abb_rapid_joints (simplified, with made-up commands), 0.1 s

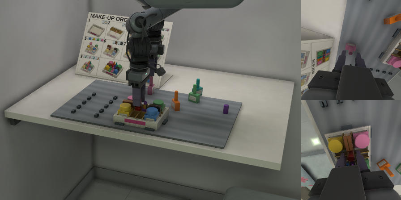R joints 61 -14 -118 82 -66 -25 125, 227 110 81, 0 0 -100, 89 -45 0, 34. L joints 74 6 -114 71 -60 -7 45, 460 28 109, -1 0 -100, -93 37 1, 32. Torso joints 584. Base. Camera -1319 312 767, 90 -14 -40, -14 -99 3
T_ROB_R: MoveAbsJ [61.4,-14.2,-118.3,82.3,-66.0,-24.8,125.3], v10, fine, tool0;
T_ROB_R: g_MoveTo 34.2;
T_ROB_L: MoveAbsJ [73.7,5.9,-114.5,71.3,-60.5,-7.0,45.1], v10, fine, tool0;
T_ROB_L: g_MoveTo 32.2;
Set_torso [583.6];
Set_base [0.0,0.0,0.0];

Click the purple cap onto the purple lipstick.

T_ROB_R: MoveAbsJ [61.6,-14.1,-118.1,82.7,-66.4,-24.8,125.6], v20, fine, tool0;
Set_base [0.1,0.1,0.0];
